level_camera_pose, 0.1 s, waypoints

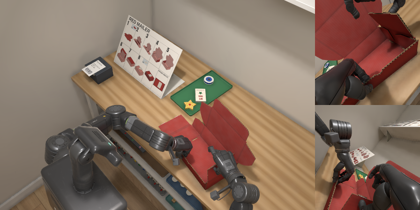R 214 1077 577, -19 82 54, -27 -57 77, 41, tips 15 9 117, 15 86 118, 6 44 75, -10 40 66, -22 39 60. L 108 1189 657, 3 100 2, -89 4 -45, 0, tips 14 -37 124, 19 -50 126, 4 -50 125, -12 -48 122, -27 -49 109. Base. Camera 2045, -1 78 63, 100 1 0
R554769394481582554473443577041t500500500i500500500m500500500r500500500l500500500 L527797414503600502411504455000t500500500i500500500m500500500r500500500l500500500 B500500500

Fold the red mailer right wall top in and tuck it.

R554769394482582554474443578041m501500499r500500501 L527798415498600498411498455001t501479492i501513495m500504498r500501499
